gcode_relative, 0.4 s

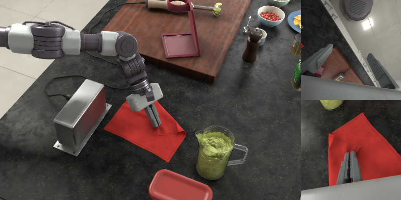R 661 -597 4, 20 -61 -77, -95 -31 0, 3. L 446 -14 317, 0 0 -100, 0 100 0, 104. Camera 325 -1323 1025, 26 62 -74, 93 -36 2

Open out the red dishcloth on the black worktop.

T1 G91 G1 X2.9 Y0.9 Z0.9 A0.2 B0.1 C0.0 S0.0
